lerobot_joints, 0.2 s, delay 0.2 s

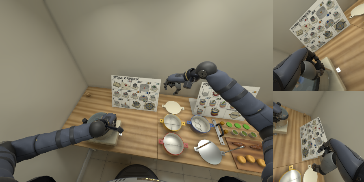R joints 47 51 -42 109 70 -71 -2, 531 -200 377, 0 0 -100, 70 71 0, 27, tips 14 18 124, 15 75 126, 6 44 74, -10 40 66, -22 39 60. L joints 30 49 -75 122 6 -68 72, 407 149 175, 1 0 -100, -99 14 -1, 10, tips 15 -30 124, 17 -65 125, 7 -45 70, -10 -42 62, -22 -40 56. Torso joints 921. Base. Head 0 49. Camera 128 -1 830, 66 0 -75, 0 -100 0
{"right_j1.pos": 46.8, "right_j2.pos": 51.2, "right_j3.pos": -42.4, "right_j4.pos": 108.8, "right_j5.pos": 69.9, "right_j6.pos": -71.1, "right_j7.pos": -2.2, "right_grip.pos": 28, "right_thumb_x.pos": 14.3, "right_thumb_y.pos": 17.8, "right_thumb_z.pos": 124.0, "right_index_x.pos": 15.0, "right_index_y.pos": 75.4, "right_index_z.pos": 125.6, "right_middle_x.pos": 6.1, "right_middle_y.pos": 43.5, "right_middle_z.pos": 74.2, "right_ring_x.pos": -9.8, "right_ring_y.pos": 40.2, "right_ring_z.pos": 65.6, "right_little_x.pos": -21.5, "right_little_y.pos": 39.5, "right_little_z.pos": 59.7, "left_j1.pos": 29.8, "left_j2.pos": 49.1, "left_j3.pos": -74.6, "left_j4.pos": 121.6, "left_j5.pos": 5.7, "left_j6.pos": -67.6, "left_j7.pos": 71.8, "left_grip.pos": 10, "left_thumb_x.pos": 14.8, "left_thumb_y.pos": -30.5, "left_thumb_z.pos": 124.5, "left_index_x.pos": 17.5, "left_index_y.pos": -65.3, "left_index_z.pos": 125.5, "left_middle_x.pos": 6.9, "left_middle_y.pos": -44.8, "left_middle_z.pos": 69.7, "left_ring_x.pos": -9.8, "left_ring_y.pos": -41.8, "left_ring_z.pos": 62.4, "left_little_x.pos": -21.7, "left_little_y.pos": -40.4, "left_little_z.pos": 56.1, "t1.pos": 921.2, "forward.pos": 0.0, "left.pos": 0.0, "turn_left.pos": 0.0, "pan.pos": 0.1, "tilt.pos": 48.7}

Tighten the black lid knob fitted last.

{"right_j1.pos": 47.0, "right_j2.pos": 51.0, "right_j3.pos": -42.5, "right_j4.pos": 108.5, "right_j5.pos": 69.9, "right_j6.pos": -71.2, "right_j7.pos": -2.3, "right_grip.pos": 28, "right_thumb_x.pos": 13.6, "right_thumb_y.pos": 17.0, "right_thumb_z.pos": 124.0, "right_index_x.pos": 14.9, "right_index_y.pos": 75.1, "right_index_z.pos": 125.6, "right_middle_x.pos": 6.0, "right_middle_y.pos": 43.7, "right_middle_z.pos": 74.4, "right_ring_x.pos": -9.8, "right_ring_y.pos": 40.0, "right_ring_z.pos": 65.3, "right_little_x.pos": -21.8, "right_little_y.pos": 39.6, "right_little_z.pos": 59.1, "left_j1.pos": 29.9, "left_j2.pos": 49.2, "left_j3.pos": -74.5, "left_j4.pos": 121.4, "left_j5.pos": 5.9, "left_j6.pos": -67.3, "left_j7.pos": 71.7, "left_grip.pos": 0, "left_thumb_x.pos": 8.9, "left_thumb_y.pos": -49.2, "left_thumb_z.pos": 120.8, "left_index_x.pos": 23.3, "left_index_y.pos": -48.9, "left_index_z.pos": 121.2, "left_middle_x.pos": 6.9, "left_middle_y.pos": -44.8, "left_middle_z.pos": 69.0, "left_ring_x.pos": -9.8, "left_ring_y.pos": -41.8, "left_ring_z.pos": 62.5, "left_little_x.pos": -21.6, "left_little_y.pos": -40.4, "left_little_z.pos": 56.1, "t1.pos": 921.2, "forward.pos": 0.0, "left.pos": 0.0, "turn_left.pos": 0.0, "pan.pos": -0.1, "tilt.pos": 48.6}
